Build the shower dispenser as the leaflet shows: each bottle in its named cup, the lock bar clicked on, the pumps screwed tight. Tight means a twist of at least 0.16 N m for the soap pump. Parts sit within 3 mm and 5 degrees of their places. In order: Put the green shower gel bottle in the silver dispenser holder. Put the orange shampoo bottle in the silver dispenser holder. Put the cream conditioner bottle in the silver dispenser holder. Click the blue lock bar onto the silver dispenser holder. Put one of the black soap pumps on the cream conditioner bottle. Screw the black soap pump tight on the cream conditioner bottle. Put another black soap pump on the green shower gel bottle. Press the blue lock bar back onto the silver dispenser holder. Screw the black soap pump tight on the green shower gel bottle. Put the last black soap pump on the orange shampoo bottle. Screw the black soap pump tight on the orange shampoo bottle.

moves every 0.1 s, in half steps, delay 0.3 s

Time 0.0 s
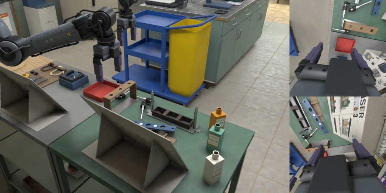C532 R468613471499600500445499417094e383587472 L477619575500600497441498419094e467529644

hold
B500500502
B500500508
B501500515
B501500522
B502500530
B502499537
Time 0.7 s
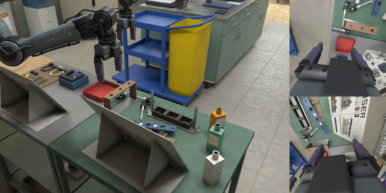C532 R470613474499600500447499415094e384587472 L476619578500600497443498418094e464529646

B502499544
B503500550
B503500556
B503499561
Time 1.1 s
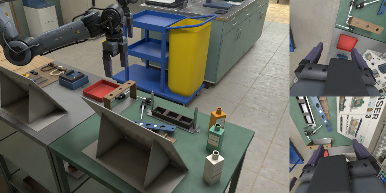C532 R476613484499600500456499410094e392587473 L472619588500600497453498412094e452529655

B503499566
B504500570
B504500573
B504499576
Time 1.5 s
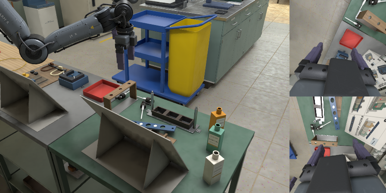C532 R485613504498600500474499403094e404587477 L461619605500600497470498405094e429529667

B504499579
B505499581
B505500582
B504500581
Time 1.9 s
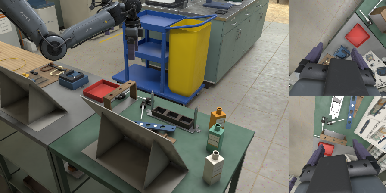C532 R490613530499600499497499400094e418587486 L443619623501600497493498400094e398529676

B504499581
B504499580
B504500578
B504500576
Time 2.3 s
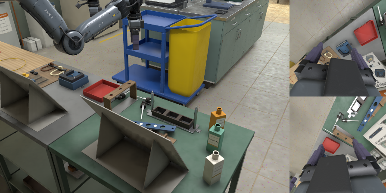C532 R490613556499600499519499402094e428587495 L423619637502600498515498401094e372529678

B504499572
B504499568
B503499564
B503500559
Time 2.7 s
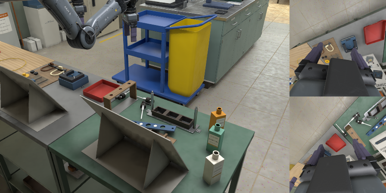C532 R481613586499600499545499411094e439587512 L396619645502600498541498409094e331529670

B503500554
B503500548
B502499541
B502499534
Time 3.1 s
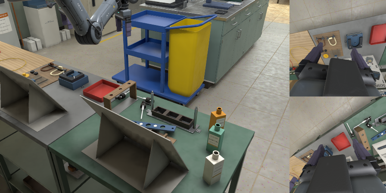C532 R471613605499600499560499420094e443587524 L376619647502600499557498418094e308529660

B501500527
B501500520
B501500513
hold
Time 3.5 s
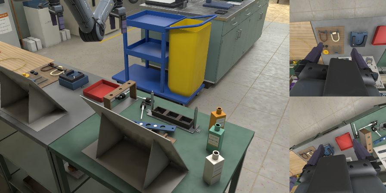C532 R464613614500600498568499427094e444587530 L365619647503600499565498424094e297529653

hold
hold
hold
hold
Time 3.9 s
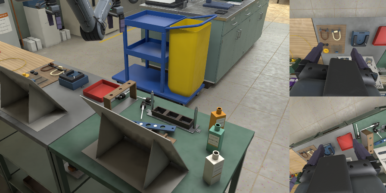C532 R462613617500600499571499429094e445587533 L362619646502600499567498426094e293529650

R500502500 L500502500
R500512500e500512500 L500512500e500512500
R500528500e500530500 L500528500e500528500
R500542498e500542500 L500542498e500540500
R500550500e500544498 L500550500e500548498
R500552500e498542498 L500552500e500550498
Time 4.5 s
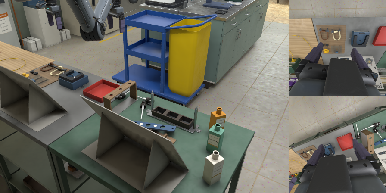C532 R462615617500600499570499429094e444590533 L362621646502600499567498426094e293533650

R500544500e498540498 L500544500e500542500
R500538500e500538500 L500538500e500538500
R500536500e502538500 L500536500e500538500
R500538500e500538500 L500538500e500538500
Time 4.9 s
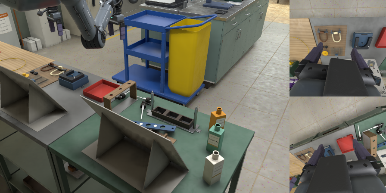C532 R462625616500600499570499429094e444598532 L362631646502600499567498426094e293541649

R500538500e500538500 L500538500e500538500
R500536500e500538500 L500536500e500538500
R500534500e500538502 L500534500e500536502
R500526500e503538504 L500526500e500530502
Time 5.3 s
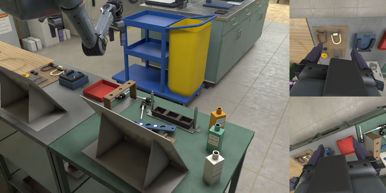C532 R462634616500600499570499429094e444606532 L362639646502600499567498426094e293549649

R500512500e503524504 L500514500e500516502
hold
hold
hold
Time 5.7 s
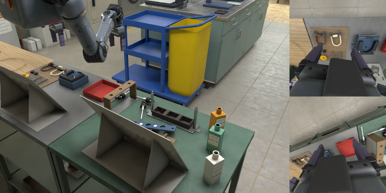C532 R462641616500600499570499429094e445616533 L362647646502600499567498426094e293558650

hold
R515504493500504500500
R534504484502508500500 L500500500
R561506469508512497500
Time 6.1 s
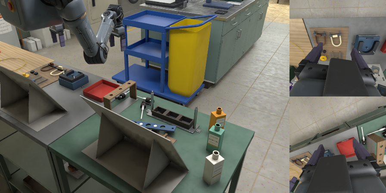C532 R462641616500600499570499429094e444616533 L362647646502600499567498426094e293558650

R583508455513516496478
R597510442519520493500
R603508439526524487500
R602508437529524483500
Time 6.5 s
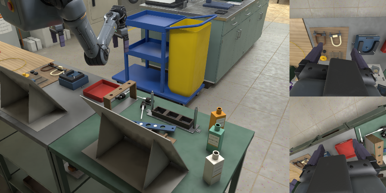C532 R472642611501600503565501424094e447618526 L362647646502600499567498426094e293558650

R602508435527524481500
R599508429523524482500
R598508424517524483500
R595506418510524488500
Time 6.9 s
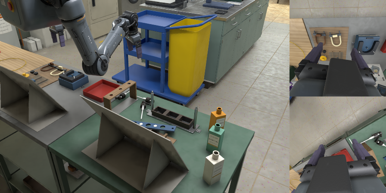C532 R494644597513597521552512415077e445623510 L362647646502600499567498426094e293557650

R593500416503524493500
R588500415499526496500
R586502413497526496500
R583504410498526498500
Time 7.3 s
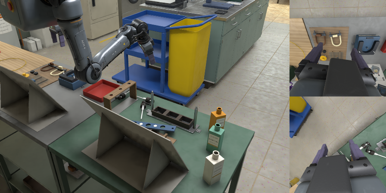C532 R513646581526592528539517409072e440625503 L362647646502600499567498426094e293558650

R583502406498526498500
R578502403498526498500
R575504399498526498500
R571502398498524498500
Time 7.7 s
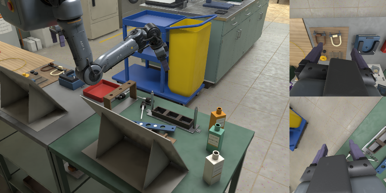C532 R531646561533592522521515403072e442624502 L362647646502600499567498426094e293558650

R566500395498524498500
R562500391498526500500
R557502388498526500500
R551504387498524502500
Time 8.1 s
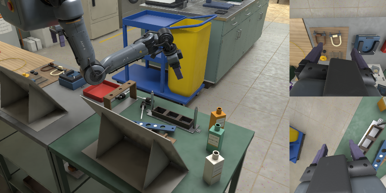C532 R549646535537592513500514401072e448623501 L362647646502600499567498426094e293558650

R545506386497524507500
R542506385497524515500
R540508383498524525500
R536512384499524531500
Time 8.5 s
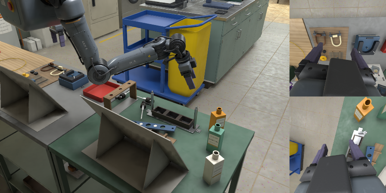C532 R561647510537593505481513403072e456621499 L362647646502600499567498426094e293558650

R530516385500524533500
R524522386501524530500
R521524391503522528500
R518526407504518520500
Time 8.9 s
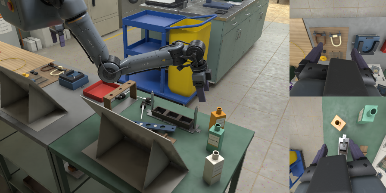C532 R568649488522598499463507407072e469616494 L362647646503600499567498426094e293557650

R515522426502514510500
R509522450501510506500
R508518468498506502500
R507512481498504500500
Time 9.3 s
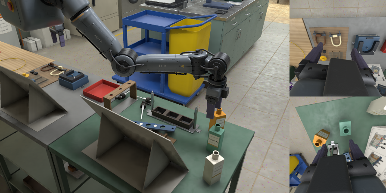C532 R573654464501600500448501415072e485605485 L362647646503600499567498426094e293557650

R504510489
R503506493
R501502496
hold
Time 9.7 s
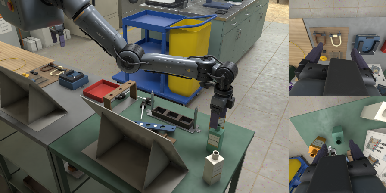C532 R575658455498600500443499418072e490599482 L362647646502600499567498426094e293558650

hold
hold
hold
hold
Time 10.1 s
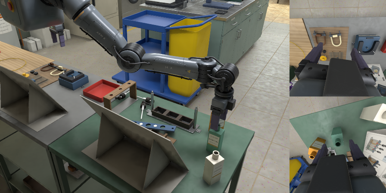C532 R575659454498600500443499418072e490599482 L362647646502600499567498426094e293558650

R500516500
R500534498
R502552498
R504564497
R502558500
R500544500500498498460
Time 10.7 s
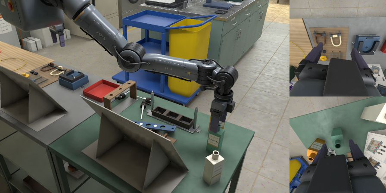C532 R575663454498600500443499418072e490599482 L362647646502600499567498426094e293558650

R500528500500498498460
R500518500500500500460
hold
hold
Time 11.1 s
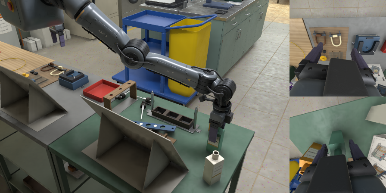C532 R576675454498600500443499418072e494595481 L362647646502600499567498426094e293558650

R500500500500500500460
R498500500500500500460
R500500500500500500490
R500502500500500500490
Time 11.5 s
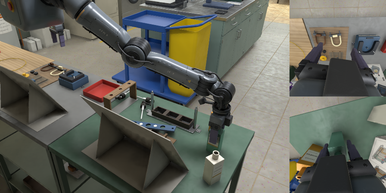C532 R576677454498600500443499418047e495593481 L362647646502600499567498426094e293558650

R500500500500500500490
hold
hold
hold
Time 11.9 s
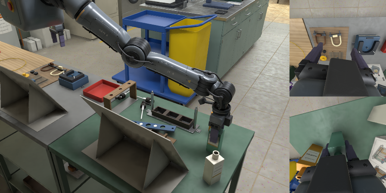C532 R576677454498600500443499418046e495594481 L362647646502600499567498426094e293558650

hold
R500482500
R496462501500498500500
R474450501500488500500e455550512
R449446501500474500500e435566510
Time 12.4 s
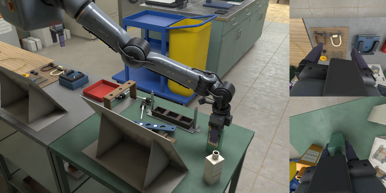C532 R576676454499600500443499418046e494595481 L362647646502600499567498426094e293558650

R428456515500448500500
R414470532500418502500
R412482542500402502500
R419488547500398502500
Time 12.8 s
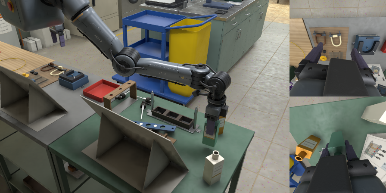C532 R568665455500600500457500410046e485604483 L362647646502600499567498426094e293558650

R423488548500398502500
R426490550500398502500
R428494553500396502500
R431494559500396500500
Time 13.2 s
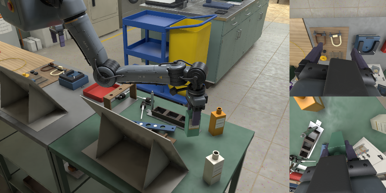C532 R551661465500600499528499404046e465618486 L362647646502600499567498426094e293558650

R436494562500398500500
R438494562500400502500
R443494567500398502500
R448498574500398500500
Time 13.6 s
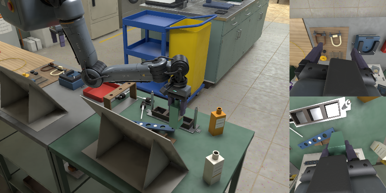C532 R534659480501600499592499461046e446624498 L362647646502600499567498426094e293558650

R455502579500398500500
R462506582500400500500
R477510585500412500500
R490514583500430502500
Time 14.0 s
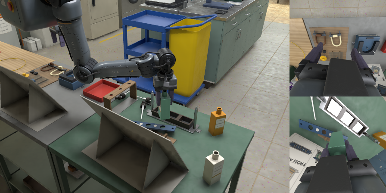C532 R523658495502600499596499529046e438625507 L362647646502600499567498426094e293558650

R502514567500454502500
R510510545500478500500
R511508527502492500500
R509504517502496500500
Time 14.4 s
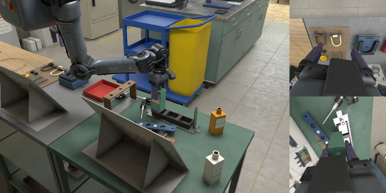C532 R519661515501600499559500581046e433624513 L362647646502600499567498426094e293558650

R508502511
R505502505
R502500502
hold
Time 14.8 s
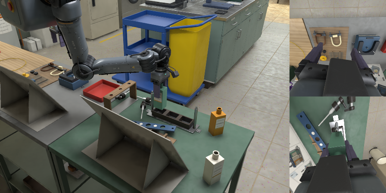C532 R521662519501600500555499583046e435624513 L362647646502600499567498426094e293558650

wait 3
R500502500
R500506500
R498510500
R498510500
